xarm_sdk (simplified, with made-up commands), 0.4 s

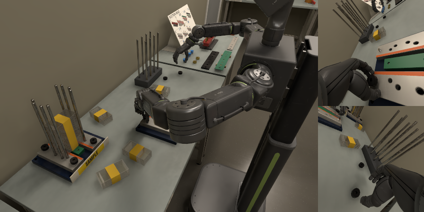R 496 -309 88, 0 0 -100, 78 63 0, 45, tips 13 11 105, 17 69 105, 3 69 105, -11 69 102, -23 71 91. L 468 229 51, -1 2 -100, -65 76 2, 39, tips 13 -14 104, 20 -65 105, 5 -65 105, -8 -34 55, -18 -33 50. Base. Camera 103 882 691, 33 -72 -61, -91 -42 1
right.set_servo_cartesian([496.3, -309.2, 87.8, 179.8, -0.1, 129.2])
right.set_gripper_position(479)
right.move_thumb(12.6, 10.7, 104.8)
right.move_index(17.4, 68.6, 105.4)
right.move_middle(3.3, 68.7, 105.2)
right.move_ring(-10.5, 69.3, 102.3)
right.move_little(-23.2, 70.8, 91.5)
left.set_servo_cartesian([467.7, 228.5, 51.3, 178.9, 0.2, -139.7])
left.set_gripper_position(407)
left.move_thumb(12.6, -13.6, 104.4)
left.move_index(20.3, -65.0, 105.4)
left.move_middle(5.4, -64.6, 105.0)
left.move_ring(-8.1, -33.7, 55.4)
left.move_little(-17.9, -32.8, 49.7)
base.move(0.0, 0.0, 0.0)

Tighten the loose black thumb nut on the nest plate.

right.set_servo_cartesian([496.4, -309.0, 88.1, 179.8, 0.0, 129.2])
right.set_gripper_position(480)
right.move_thumb(12.8, 10.4, 104.8)
right.move_index(17.3, 68.9, 105.0)
right.move_middle(3.3, 68.3, 105.3)
right.move_ring(-10.6, 69.9, 102.3)
right.move_little(-23.2, 70.6, 91.5)
left.set_servo_cartesian([468.2, 226.7, 52.0, 179.7, 0.2, -90.6])
left.set_gripper_position(406)
left.move_thumb(12.8, -13.7, 104.4)
left.move_middle(5.3, -65.2, 104.8)
left.move_ring(-8.1, -33.8, 55.5)
left.move_little(-17.8, -32.9, 50.0)
base.move(0.0, -0.1, 0.0)
